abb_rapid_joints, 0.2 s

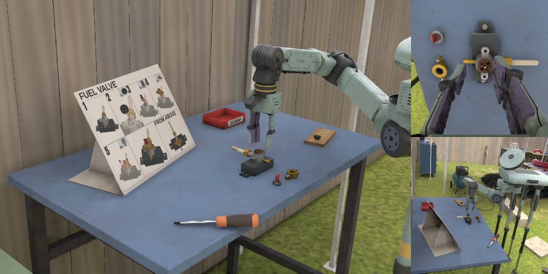R joints 24 108 -71 114 -65 99 -2, 548 249 103, -1 0 -100, 99 13 -1, 40. Torso joints 585. Base. Camera -384 1311 631, 70 -63 -35, -66 -75 3
MoveAbsJ [23.6,107.7,-70.6,113.9,-65.4,99.5,-2.1], vmax, fine, tool0;
g_MoveTo 40.4;
Set_torso [585.0];
Set_base [0.0,0.0,0.0];

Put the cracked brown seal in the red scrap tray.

MoveAbsJ [23.8,107.0,-71.7,113.7,-66.8,99.0,-3.1], vmax, fine, tool0;
Set_base [-0.1,0.0,0.0];
